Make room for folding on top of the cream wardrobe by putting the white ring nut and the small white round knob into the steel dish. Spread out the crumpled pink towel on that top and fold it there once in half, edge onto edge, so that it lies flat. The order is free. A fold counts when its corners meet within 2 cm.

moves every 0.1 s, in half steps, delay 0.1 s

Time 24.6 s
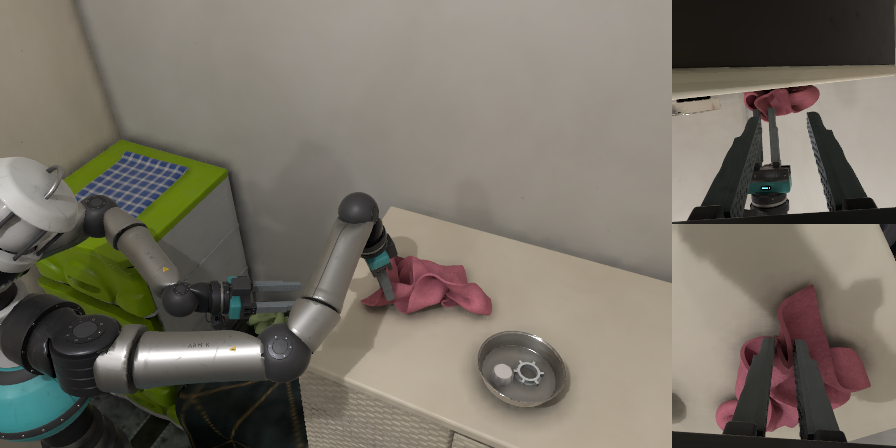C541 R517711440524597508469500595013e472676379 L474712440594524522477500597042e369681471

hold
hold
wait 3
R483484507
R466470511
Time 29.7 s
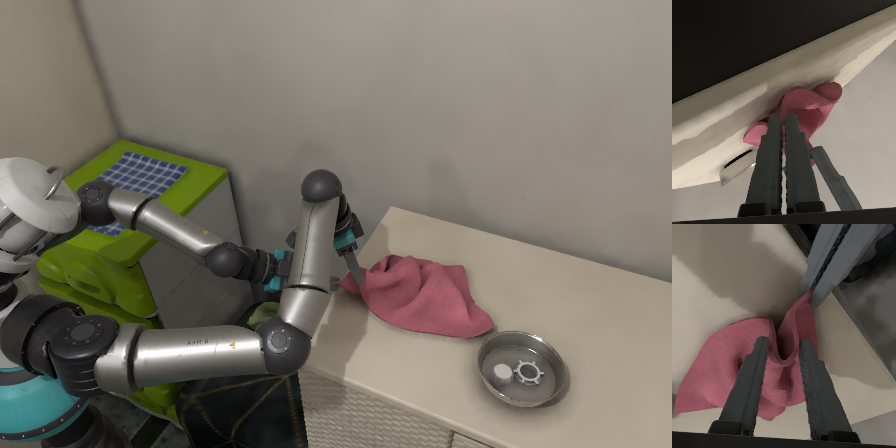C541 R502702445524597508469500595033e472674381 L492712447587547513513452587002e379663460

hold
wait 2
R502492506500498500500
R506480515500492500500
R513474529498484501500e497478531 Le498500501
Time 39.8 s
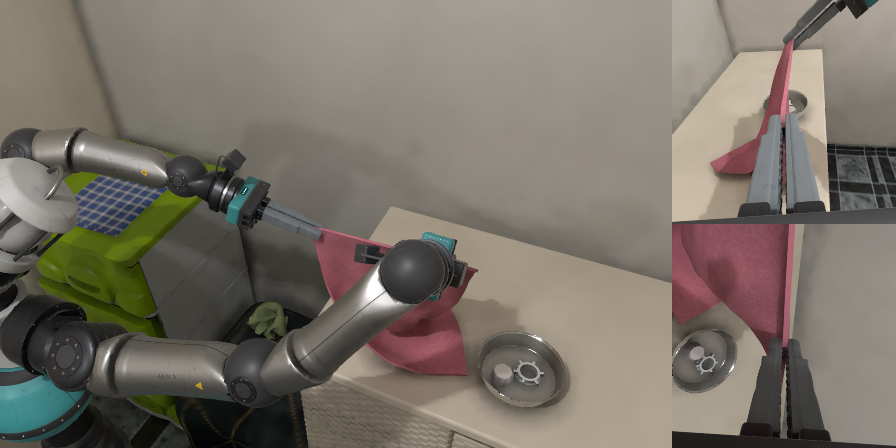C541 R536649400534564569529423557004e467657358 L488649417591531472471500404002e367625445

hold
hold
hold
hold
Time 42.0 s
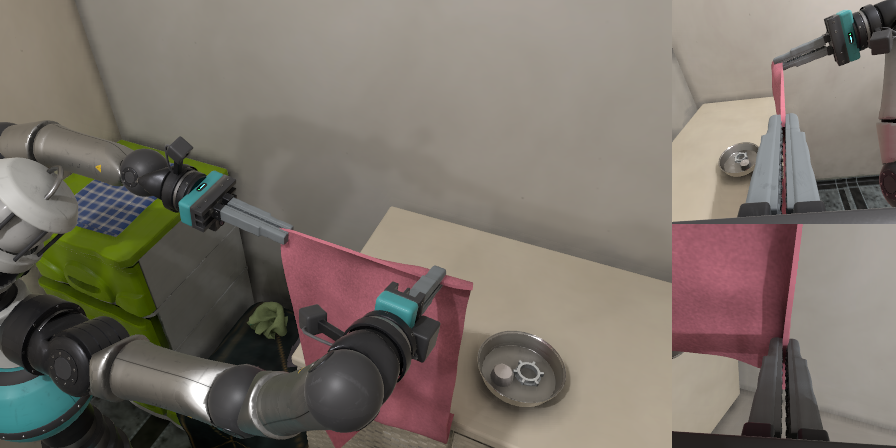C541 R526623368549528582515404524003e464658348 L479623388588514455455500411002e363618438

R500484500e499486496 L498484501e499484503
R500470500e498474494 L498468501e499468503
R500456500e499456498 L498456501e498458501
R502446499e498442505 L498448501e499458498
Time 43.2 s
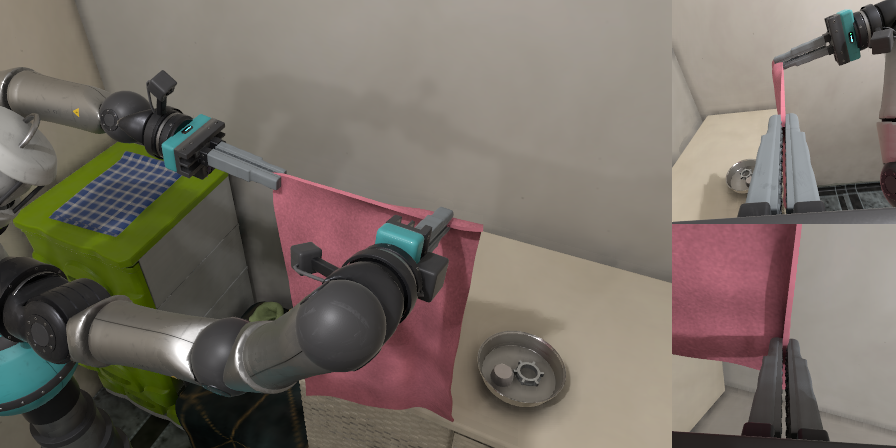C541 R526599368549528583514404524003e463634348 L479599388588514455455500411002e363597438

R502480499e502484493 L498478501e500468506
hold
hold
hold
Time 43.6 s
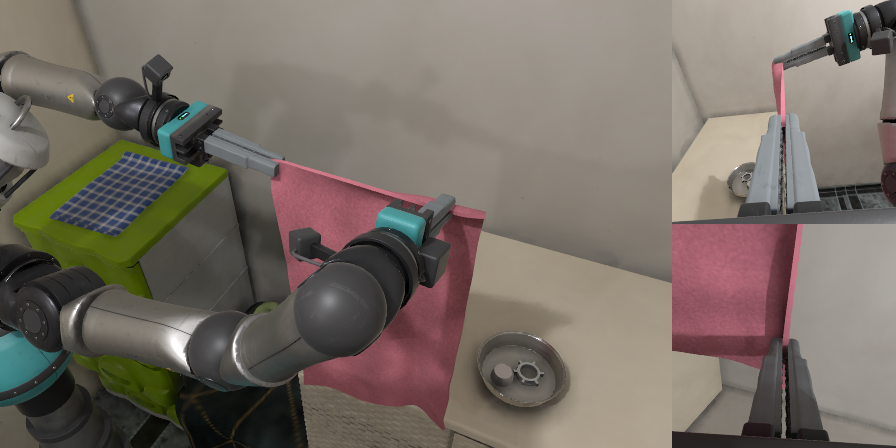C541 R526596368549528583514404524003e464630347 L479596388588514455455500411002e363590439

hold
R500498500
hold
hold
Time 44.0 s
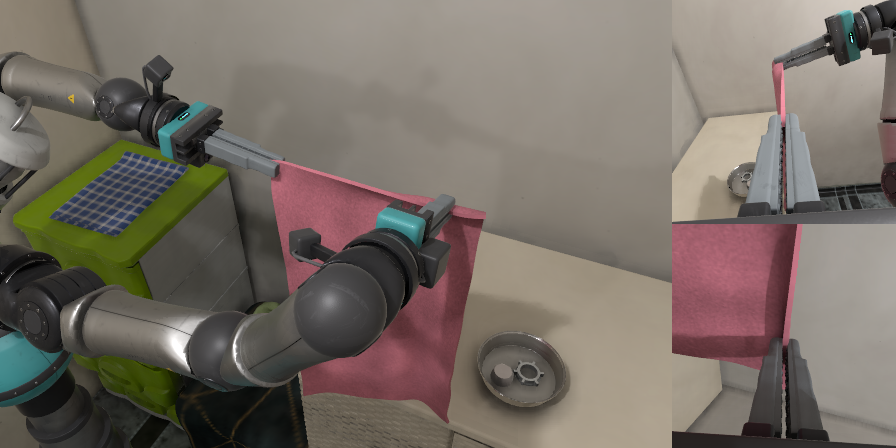C541 R526595368549528583514404524003e464631347 L479596388588514455455500411002e363591439

hold
hold
hold
hold
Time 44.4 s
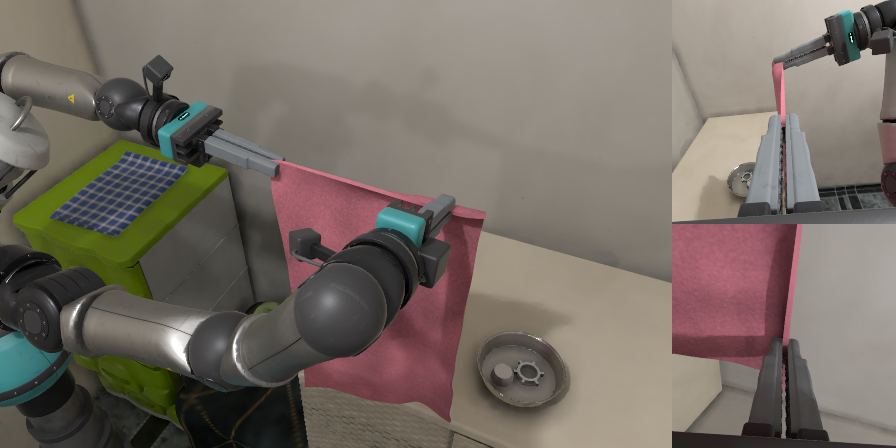C541 R526595368549528583514404524003e464631347 L479596388588514455455500411002e363591439

hold
hold
hold
hold
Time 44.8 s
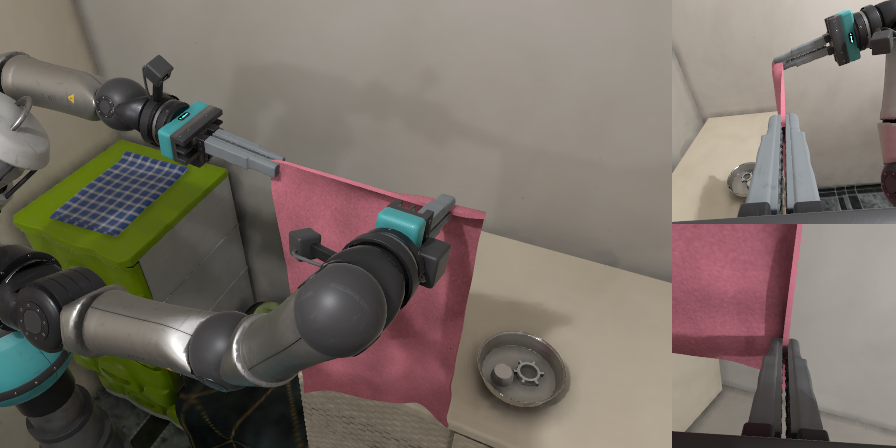C541 R526595368549528583514404524003e464631347 L479596388588514455455500411002e363591439

hold
hold
hold
hold
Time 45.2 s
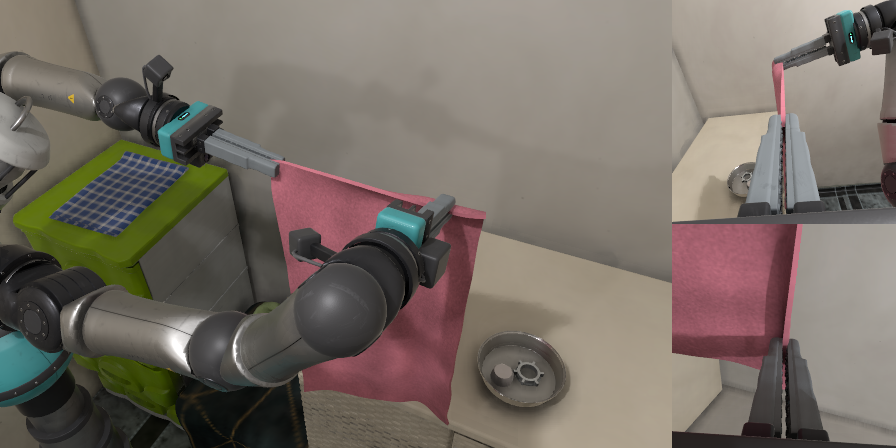C541 R526595368549528583514404524003e464631347 L479596388588514455455500411002e363591439

hold
hold
hold
hold
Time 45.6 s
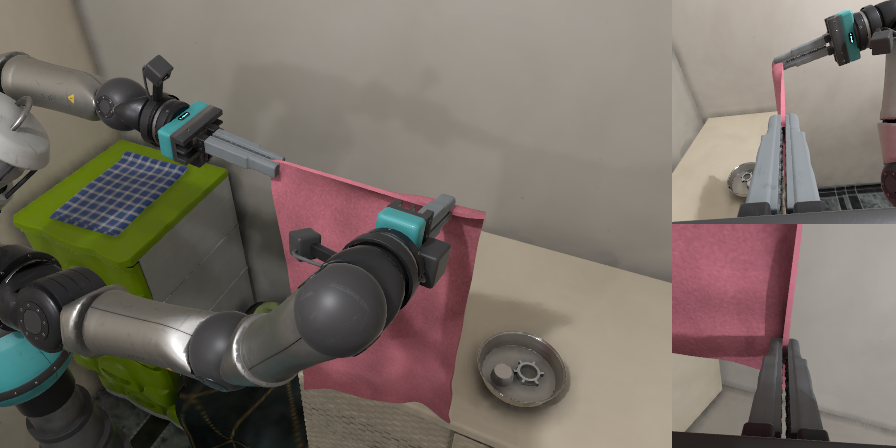C541 R526595368549528583514404524003e464631347 L479596388588514455455500411002e363591439

hold
hold
hold
hold
R500502500 L498502501
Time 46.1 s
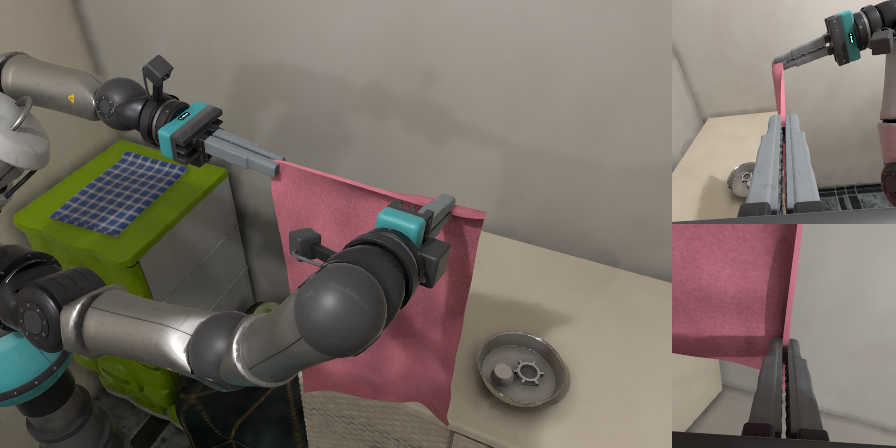C541 R526595368549528583514404524003e464631347 L479596388588514455455500411002e363591439

R500510500e500510500 L498510501e499510503
R502524499e500524500 L501524502e499526503
R502540499e500538500 L500538500e501538502
R502550499e500552496 L500550500e500542504
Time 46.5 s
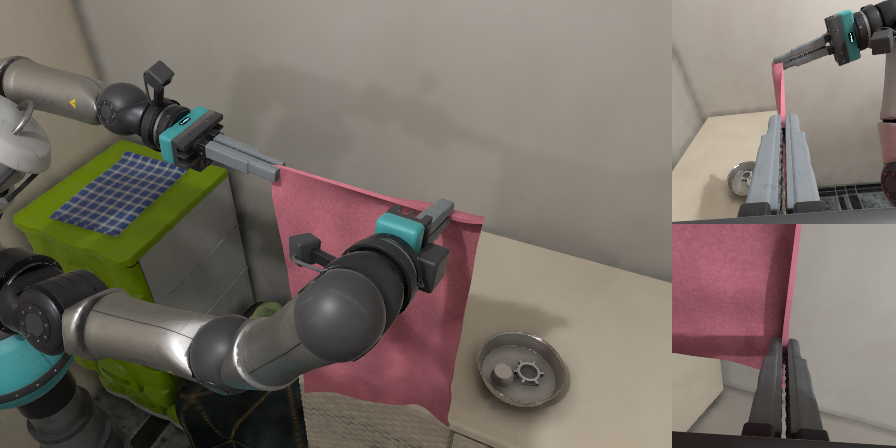C541 R526598368549528583514404524003e464633347 L479598388588514455455500411002e363593439

R500548500e500552496 L498548501e500542504
R500546500e499548498 L498544501e499542503
R500544500e500544500 L498542501e499542503
R502540499e500540500 L498540501e499540503
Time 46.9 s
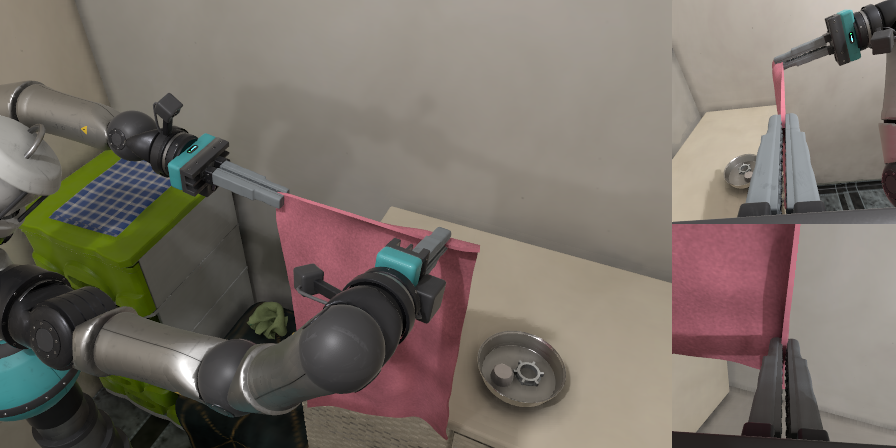C541 R526609368549528583514404524003e464644347 L479609388588514455455500411002e363602439

R502538499e500538500 L498538501e499538503
R500538500e500538500 L498536501e498538501
R500538500e500540500 L498538501e498540501
R500536500e499534503 L498536501e498540501
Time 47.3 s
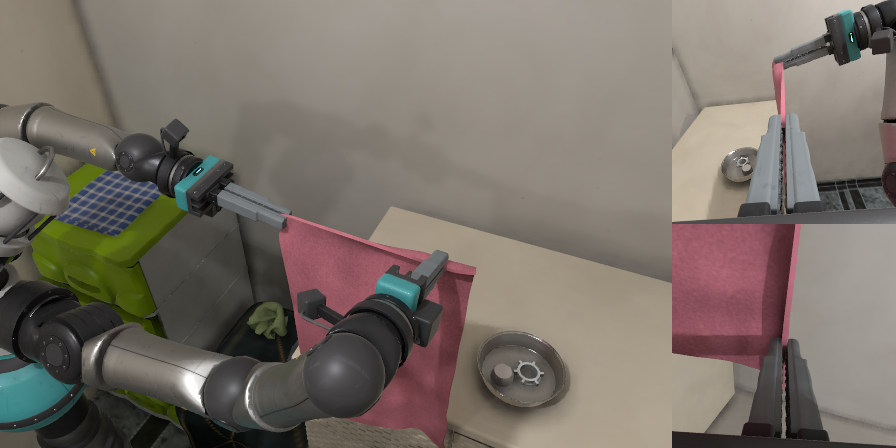C541 R526617368549528583514404524003e464653347 L479618388588514455455500411002e363611439

R500526500e500522504 L498524501e497536499
L498508501
hold
hold
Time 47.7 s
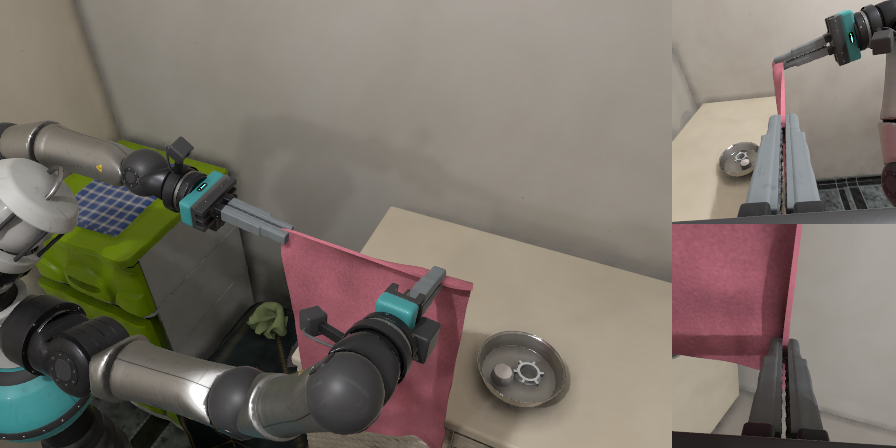C541 R526623368549528583514404524003e464658348 L479623388588514455455500411002e363618439

hold
hold
hold
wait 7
R503502501 L499502503
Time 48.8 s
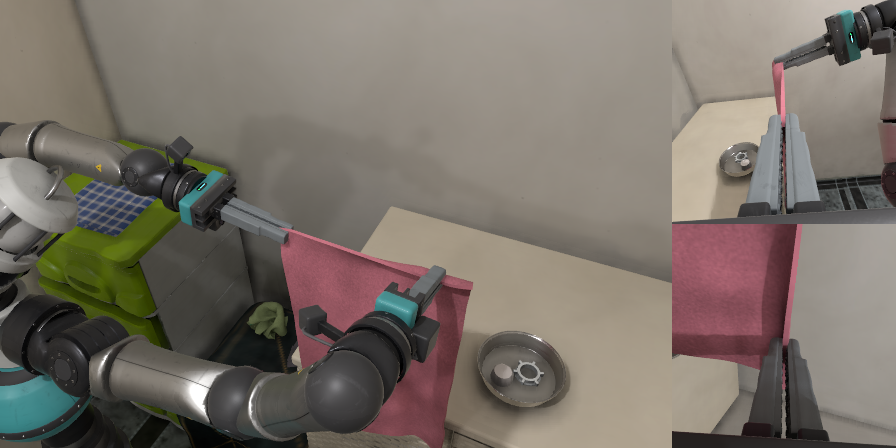C541 R526623368549528583514404524003e464658348 L479623388588514455455500411002e363618439

R507514519498502501500 L505512517499496498500
R515526539496502501500 L513526538499492498500
R524540561493502503500 L520540561499490498500
R528552577493502505500 L525552574499488496500
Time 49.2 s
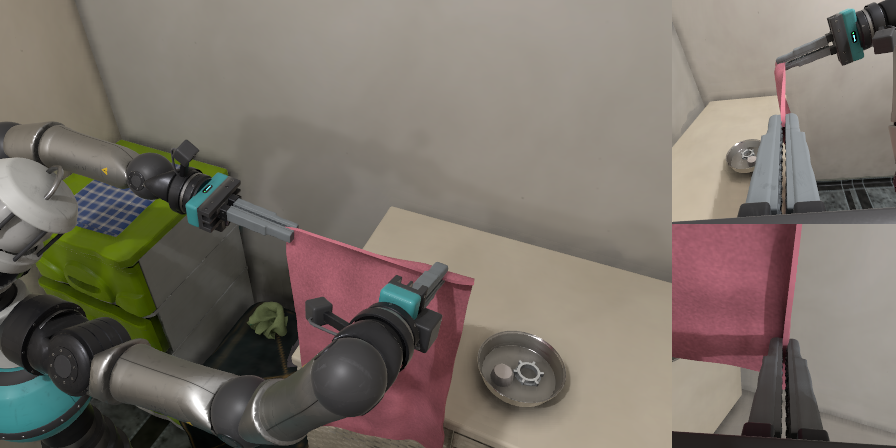C541 R528627374550530581515405526003e464662347 L481627394590513459458500409002e363619440

R531558585491502505500 L526556582499486496500
R531560585491502505500 L526558582499484496500
R529558585491502505500 L526558582499484496500
R529560585491502505500 L526560582499484498500
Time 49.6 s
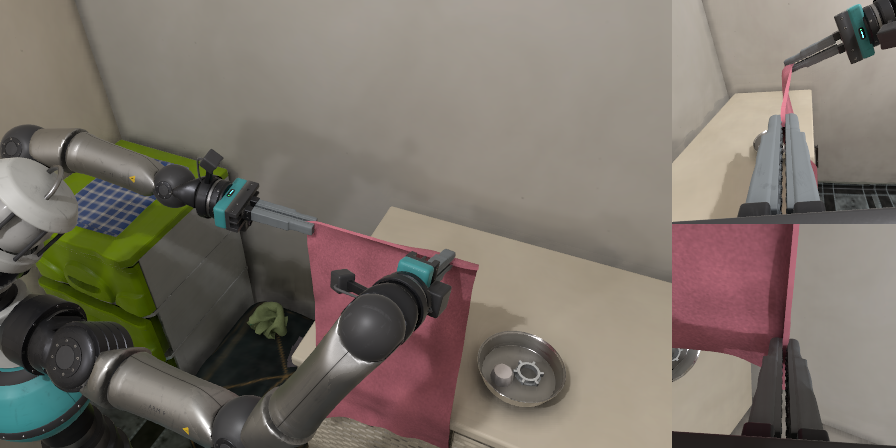C541 R534639393549538578520408533003e463669344 L487639411594510468468500405002e366625448

R528560588491502505500 L524558583499484498500
R525560587491502505500 L521558582500486496500
R521560586491502505500 L517558583500486496500
R519560587491502505500 L515558582499484496500
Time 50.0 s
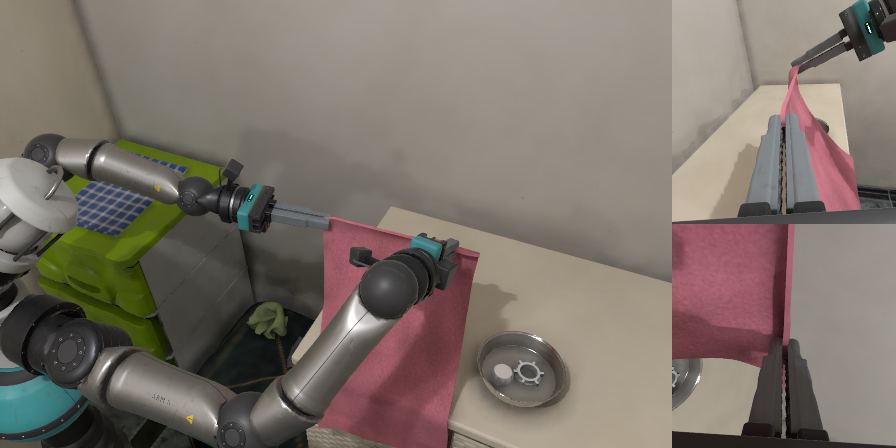C541 R539652412548545575524411538003e464670346 L492652428597508478478500402002e369634455

R517558588 L512556581499484498500
R514558587498502501500 L510556580500484500500
R513560587 L508556581501484502500
R510558586503502497500 L505556578499484503500
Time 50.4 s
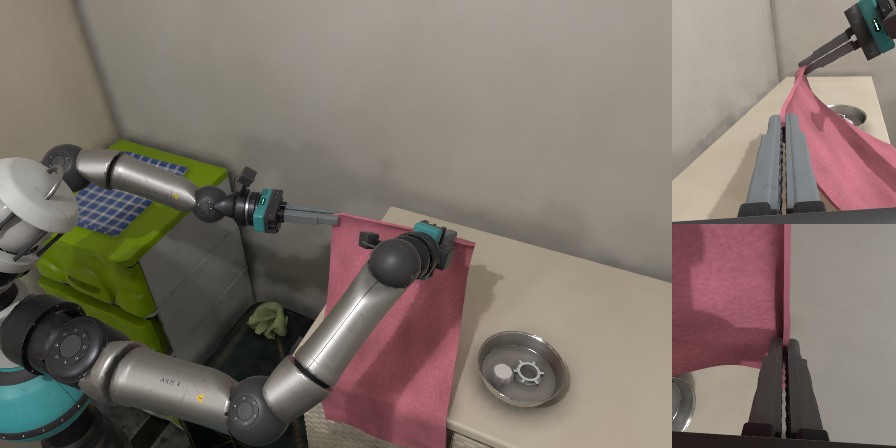C541 R543665431548548574526412541003e467669351 L495665445599508489489500401002e370643461

R509558584505504496500 L505556578499484503500
R507558583505502496500 L503556578500482504500
R505558584505502496500e511496539 L500556577500482504500
R504556582506502498500e509494544 L499554575501484502500
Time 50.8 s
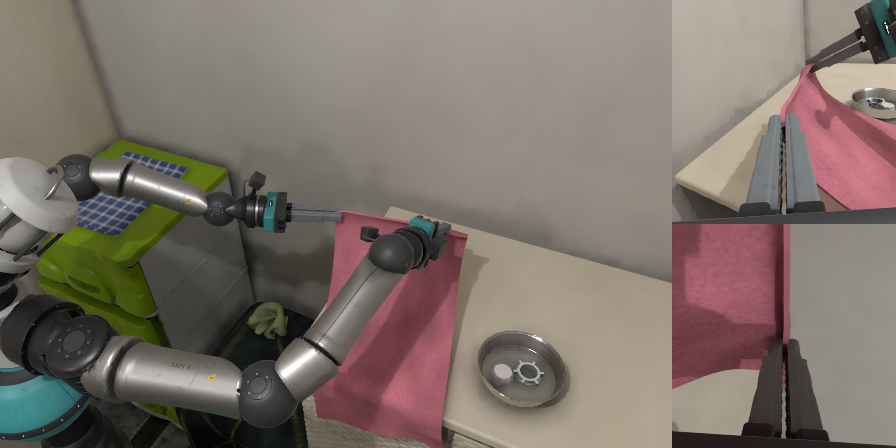C541 R544677450549545575524411538003e469669357 L495677462599510501501499400002e371651465

R502554583506502498500 L497556576501484502500
R502554583505502496500 L497558576500484504500
R502556581505502496500 L497554576500486504500
R502554581505502496500 L497554574500486504500
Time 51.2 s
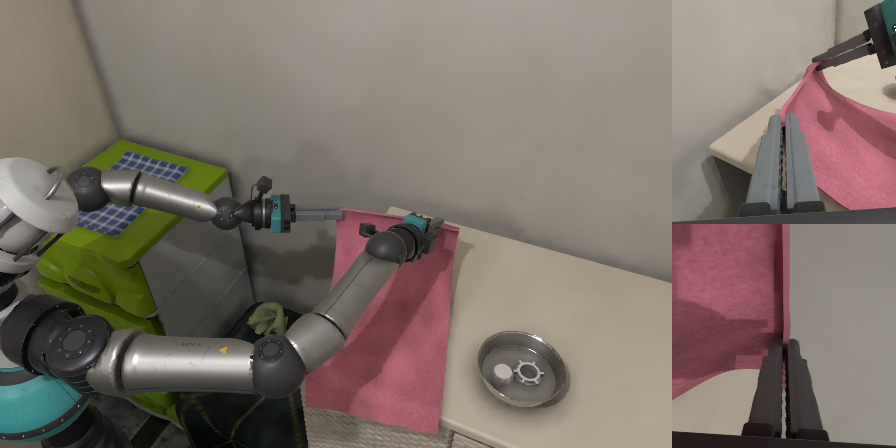C541 R544689468551541576522409534003e471669368 L495689478599513511512499401002e372660467

R502554581505502496500 L495554575501484502500
R502554581505502496500 L497554574501484502500
R503554580 L499552574499486503500
R504550576503502497500 L498550567499486503500
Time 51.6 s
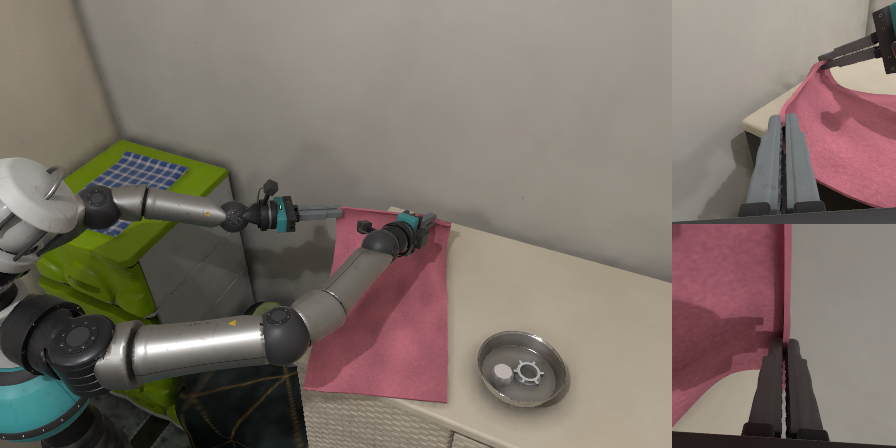C541 R544702486552537577520407531003e472672384 L495701493597515521522499402002e373672468

R502536555 L496538551501488502500
R503522531504502499500 L499522530
R504514520 L501510519500496500500
R502514516502502499500 L498518522499494503500
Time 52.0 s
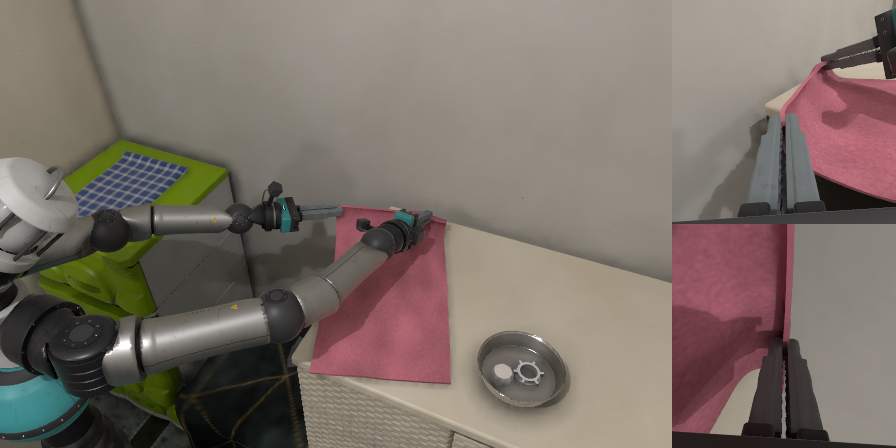C541 R544709497553534577519406529003e469678399 L495708502595516527527500404002e376684463

R502508510 L496516517
hold
hold
hold
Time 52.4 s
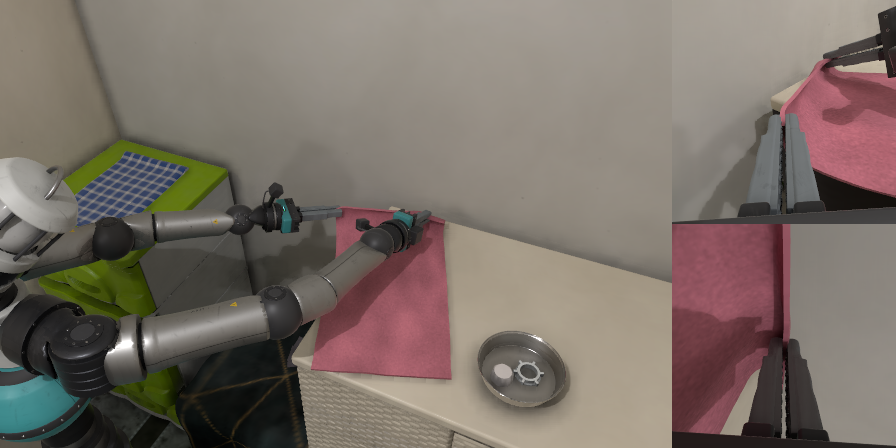C541 R544710499553534577519406528003e467680403 L494710504594517529529500404002e377687461

R505486490 L505484496502500499500
R508474482 L506472489501502497500
R507464474 L504466483499502498500
R507448463498500501500 L506450476501504497500
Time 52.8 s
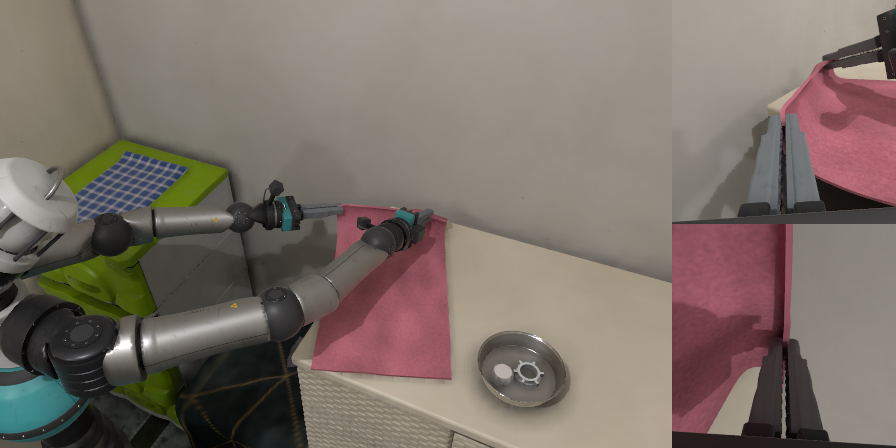C541 R545707497554534577519406528003e468678400 L495706502595515527528500404002e377685462

R510428449 L508432467501506497500
R513418439499500503500 L510422455500508496500
R513418435 L512420453500508496500
R512418433496500501500 L513420450502510495500
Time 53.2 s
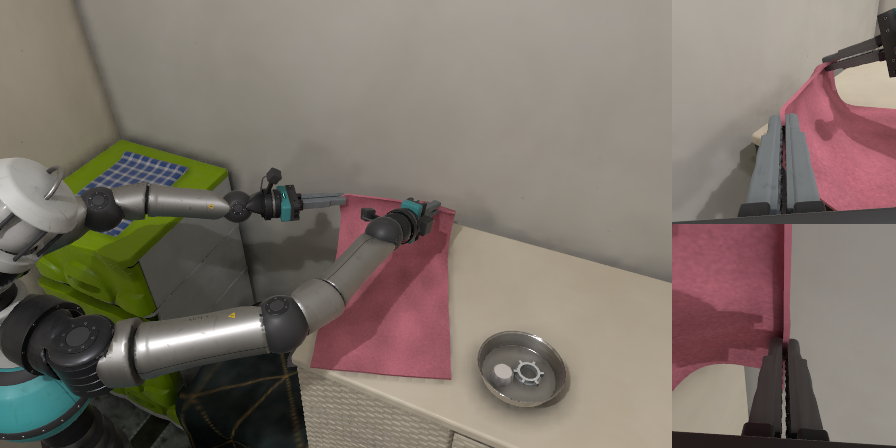C541 R547692486553536577520407529003e471671389 L497692494597513523523499403002e376671465

R511422429 L511424444502510495500
R510426425497502503500 L510426443500510494500
R511428423495502504500 L513428439502514493500
R510432421495500504500 L512430437501516491500
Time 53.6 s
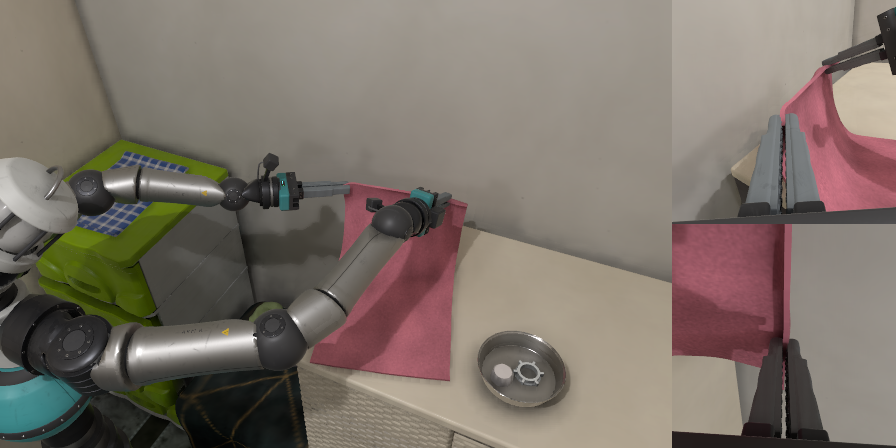C541 R549675471553538576522408532003e472666378 L500675482598509515515499401002e375659463

R507434420495500504500 L510432438501514491500
R506436416495500504500 L511434435501514491500
R508438415495502504500 L512436433501514491500
R507440418495502504500e495472481 L511438435501514491500
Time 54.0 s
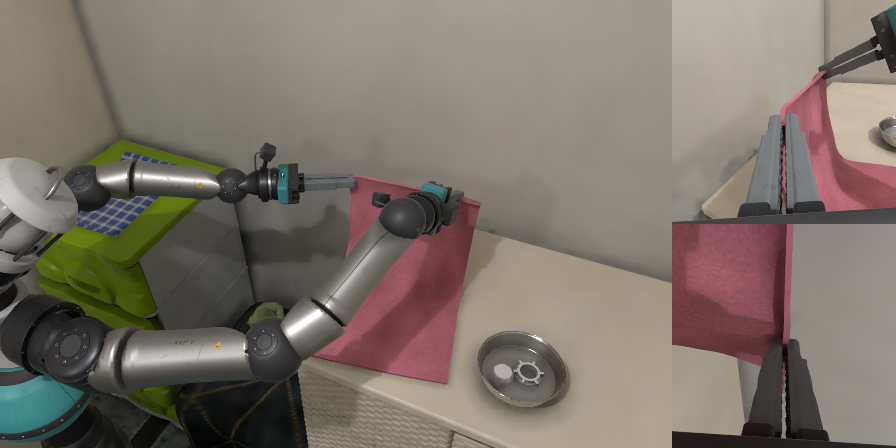C541 R550661454552542575524409535003e471662371 L503661469600503505505499400002e376654461

R505444425493500505500 L509440441501514491500
R504454438 L507452452502512493500
R503470458496500501500 L505466468500508494500
R501484476 L502482482
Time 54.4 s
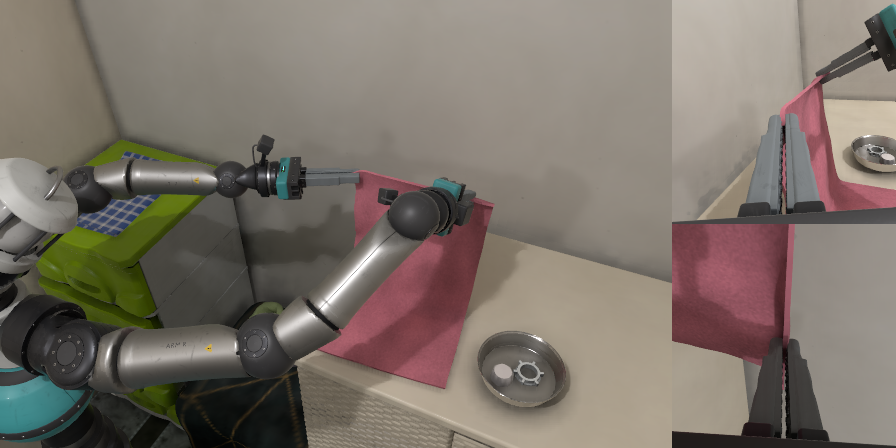C541 R551650439551546573526411538003e469657369 L505650458600497496496500400002e377653458

R501494491 L500492494
hold
hold
hold
hold
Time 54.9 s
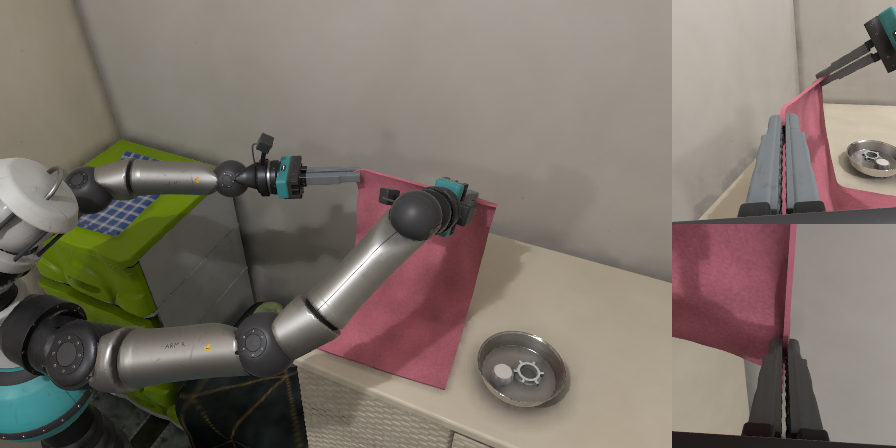C541 R552648437551546573526411538003e469656368 L505648456600496495495500400002e378653457

hold
hold
hold
hold
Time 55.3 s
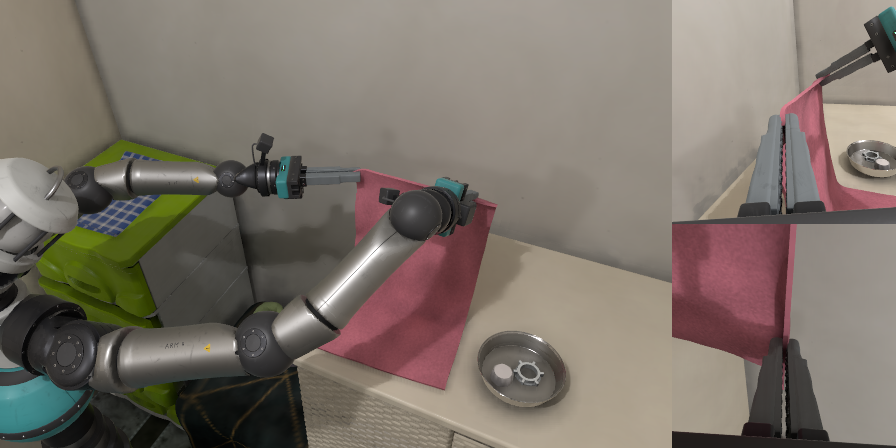C541 R552648437551546573526411538003e469656368 L505648456600496495495500400002e378653457

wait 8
L499498498
Le500510506
hold
hold
hold
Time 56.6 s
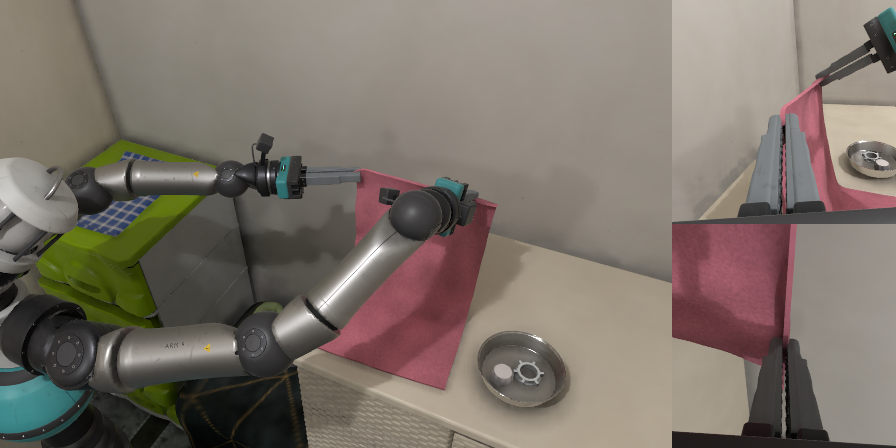C541 R552648437551546573526411538003e469656368 L505648456600496496496500400002e378654457

hold
hold
Le502512506
L498498501
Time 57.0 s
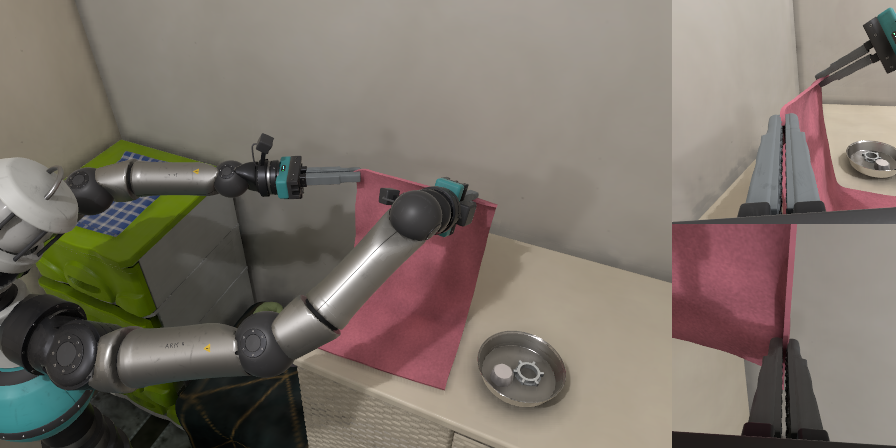C541 R552648437551546573526411538003e469656368 L505648456600496496496500400002e378654457

hold
L500500500501502497500e501514504
R501508504499500503500 L500506506500500500500e500516504
R501526514497498503500 L500524517500498504500
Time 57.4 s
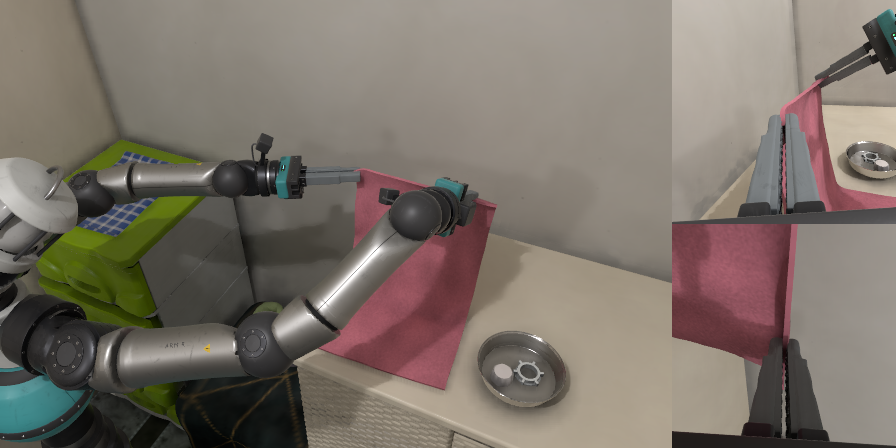C541 R552649437551546573526411538003e469656368 L505649456600496495495500400002e378656458

R498548522493496505500 L498546527502496510500
R496572527490492506500 L497570531502494516500
R488584513486488508500 L491578516504498522500
R476576473482486509500 L477570475515510522500
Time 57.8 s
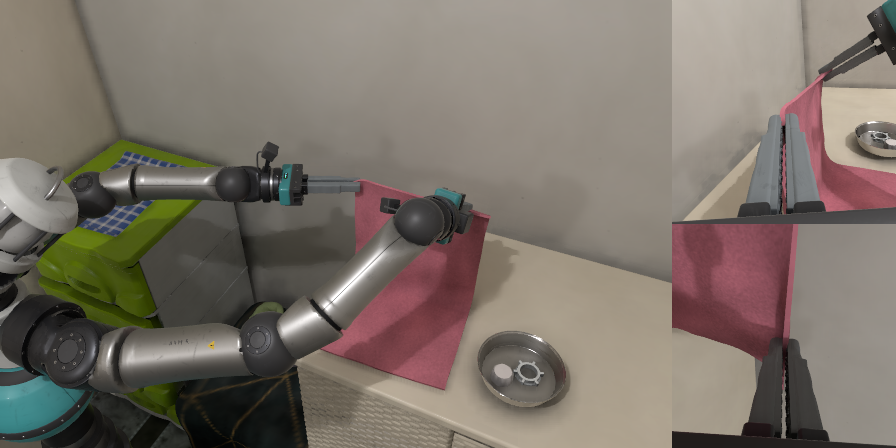C541 R551661442545553572528415545003e470658370 L505660461600506498498500400002e378657459

R468562433483486511500 L466556434524518518500
R463550416485486510500 L461548412525522516500
R464548413486488508500 L465548411525524514500
R467554416489492504500 L467556416530524510500
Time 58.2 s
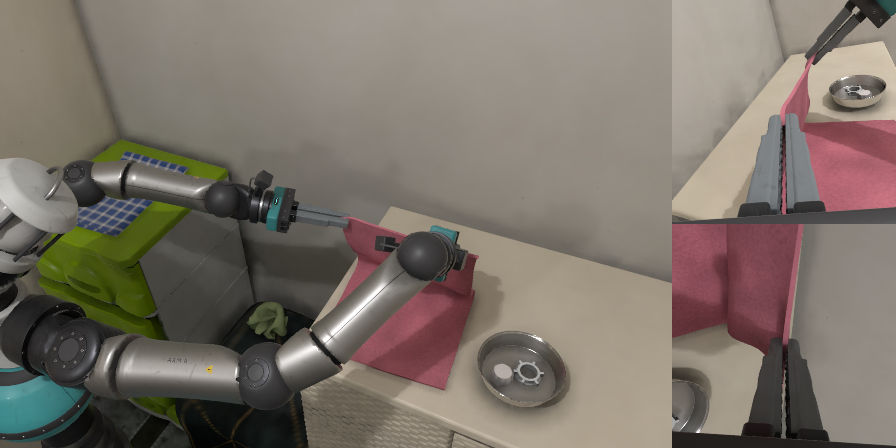C541 R544674428534564569528423557003e469664361 L498672447597520488484516402002e374653463

R470562424493494503500 L468564422533524507500
R472570434493494505500 L471574432534524504500
R474574439 L473580437533524502500
R476576443496496501500e471538449 L475580441532524500500
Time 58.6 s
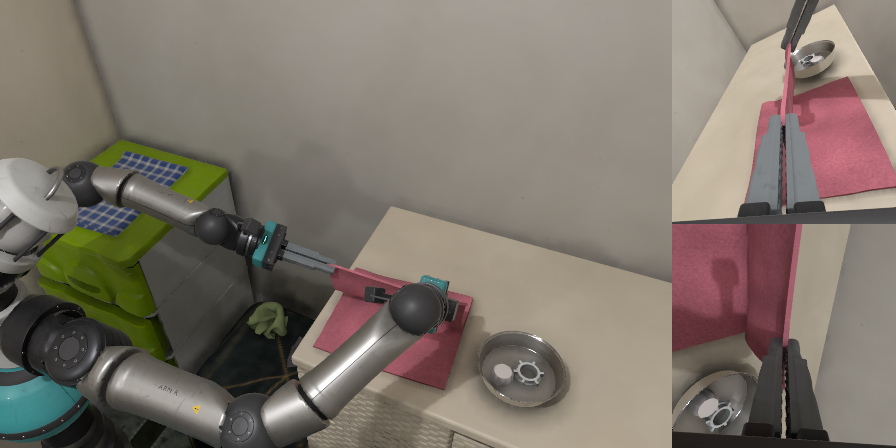C541 R538688413530568567528427562003e465672346 L491687431593528477467538413002e373655465

R478570449494496502500e473534459 L478572449528520500500
R484552463 L483554462522514500500
R489534477 L489536477513510501500
R496516489 L493518488507506502500
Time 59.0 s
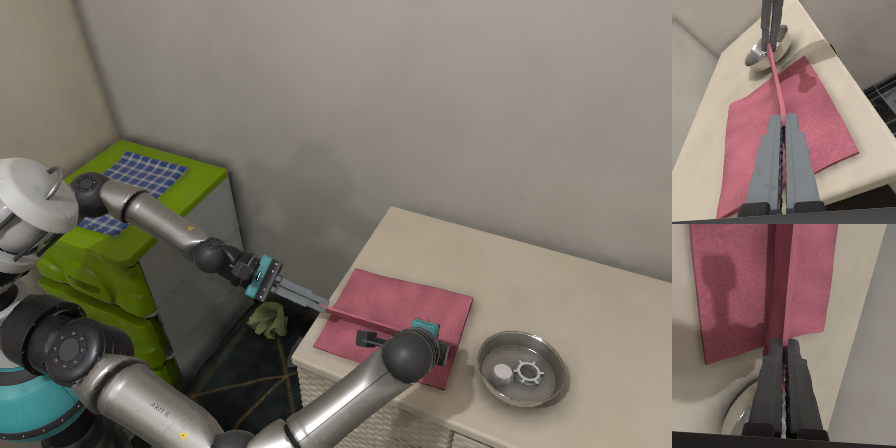C541 R534701403528570566528429564003e459679337 L487701421590533470457553427002e374662465

L499504496
R500500500
hold
hold
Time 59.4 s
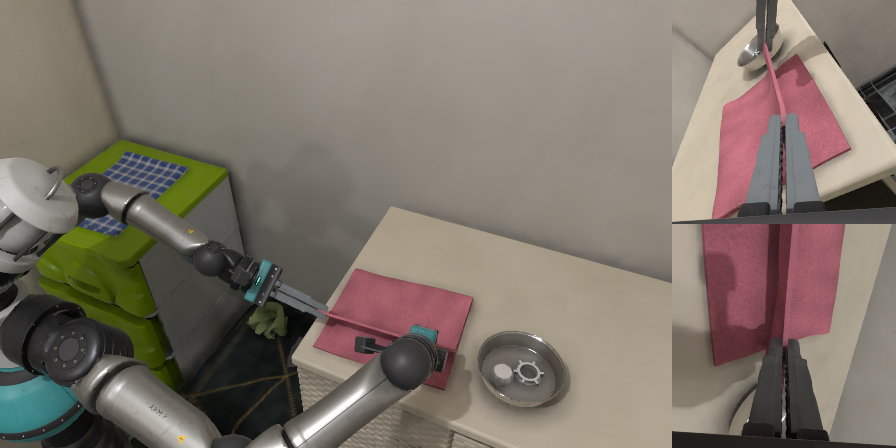C541 R533703402528570566527429565003e458680335 L487702420589534469455554429002e375662465

R497516493 L495514493506502498500e500518504
R492530486 L493530488509504496500e500536506
R491540482 L492540486511504496500e503540503
R492542484 L493542488510504498500e503538501
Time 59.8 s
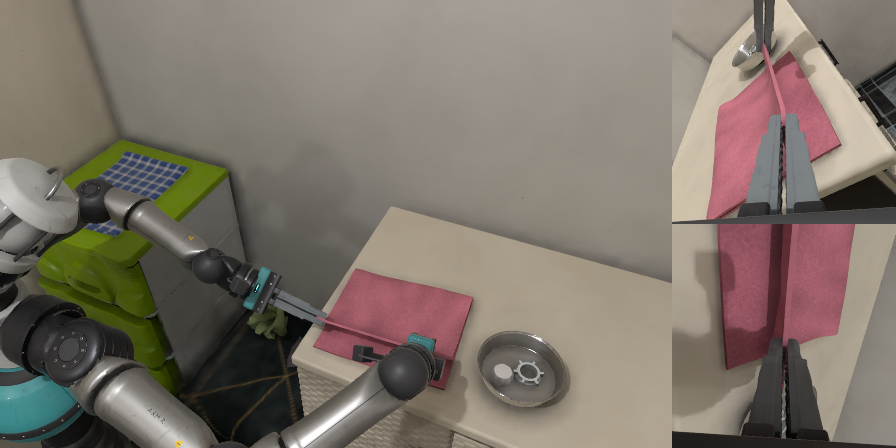C541 R532707400528570566528429564003e456681334 L486706418589534469455558432002e375666465

R496538489 L495538491
R498532494 L498532494
R499518496 L499520498
R499506498
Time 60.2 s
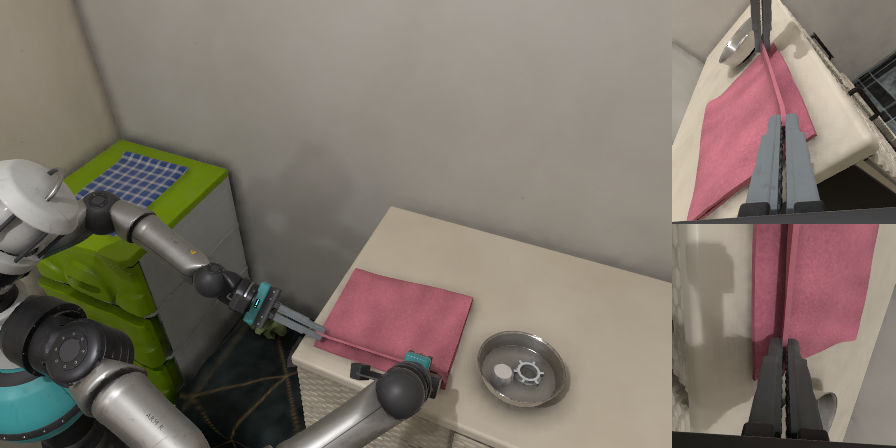C541 R531715398528570566528429564003e454684331 L485714416589534469454560434002e375674466

hold
R500500500498498501500
hold
hold
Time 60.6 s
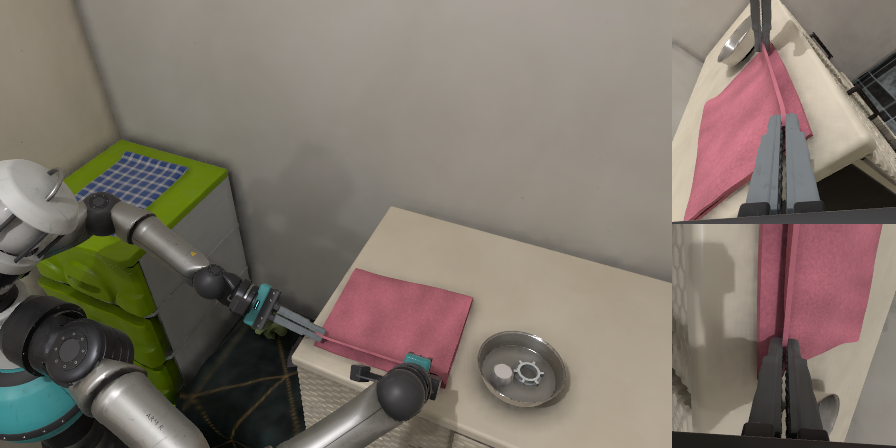C541 R531715398527570566527429565003e454684331 L485714416589534469454560434002e375674465

R500500500499500498519 L500500500500500500518
hold
hold
hold
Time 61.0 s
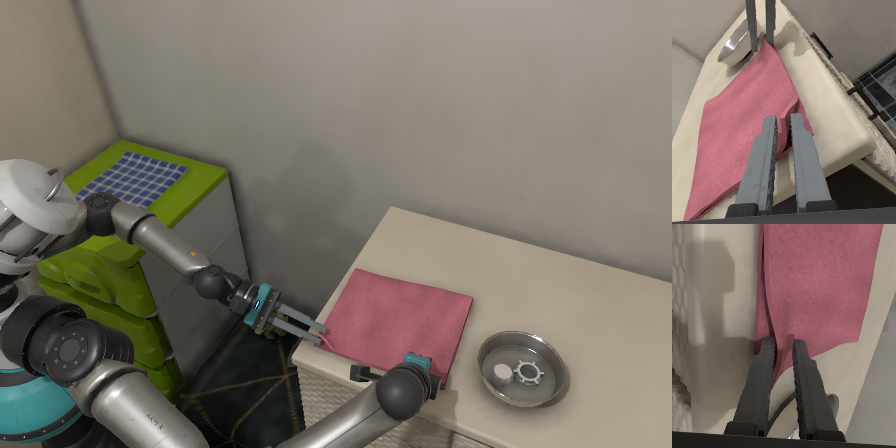C541 R531715398528570565527429565021e454684331 L485714416589534469454560434016e375675465

hold
hold
R496486491 L485490506
R492468480 L472480511
R487450473497500503500 L458466514497498503500
